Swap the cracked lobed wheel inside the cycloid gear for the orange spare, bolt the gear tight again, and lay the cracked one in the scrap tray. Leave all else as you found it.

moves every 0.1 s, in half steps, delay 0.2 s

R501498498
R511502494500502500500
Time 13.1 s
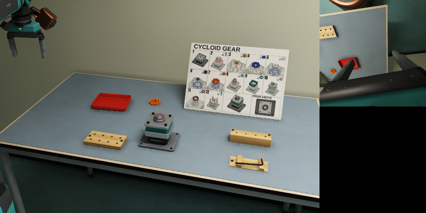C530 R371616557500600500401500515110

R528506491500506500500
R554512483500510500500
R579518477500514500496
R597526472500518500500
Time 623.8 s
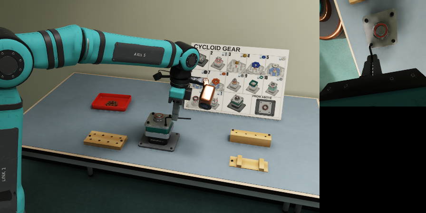C530 R512656504489599494521508597004

hold
hold
hold
R501492498500498500500
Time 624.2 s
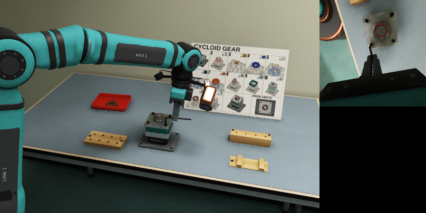C530 R512656504487599494521508597004

R500492500500494500500
R500490500500492500500
R500490500499490497500
R500492500
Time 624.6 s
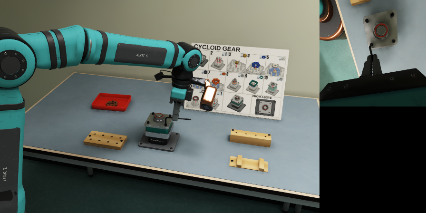C530 R513656504486599494519508598004

hold
hold
hold
R498492499500496500500
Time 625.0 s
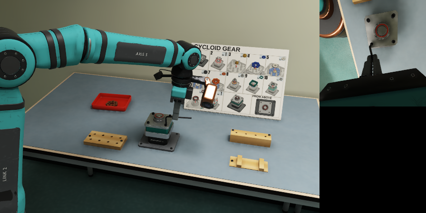C530 R513655504488599493516509598004

R497488501500492500500
R492486503500488500500
R487486505500484500500
R479490508500482500500
R473492512500480500500
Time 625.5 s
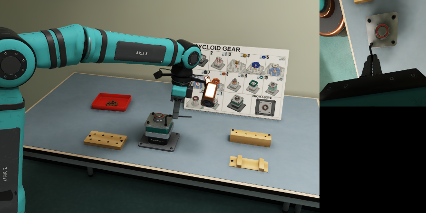C530 R513654504488599493512509599004

R465494515500478500500
R458496516500478500500
R454496514500478500500
R453498516500478500500
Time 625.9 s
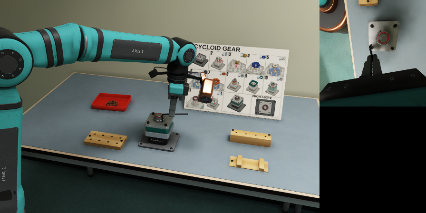C530 R509653506489599491501509600004

R456498515502476501500
R460498515502478501500
R467498514500480500500
R475500511500482500500
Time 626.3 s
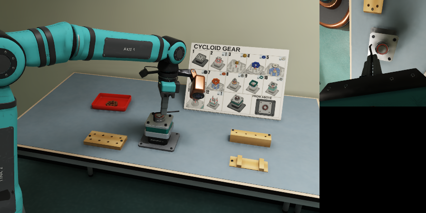C530 R501653509490599490487509599004

R485504509500484500500
R491504505500486500500
hold
hold
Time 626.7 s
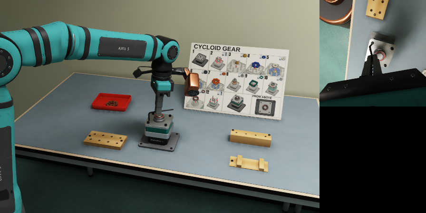C530 R497653511491599488476509597004

hold
hold
R496500498
hold
R496502500
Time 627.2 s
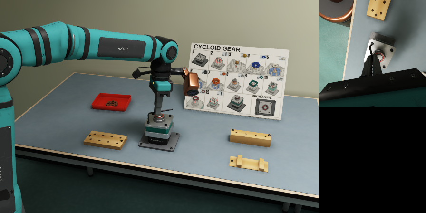C530 R497654512491599488472509596004

R497502501
hold
hold
hold
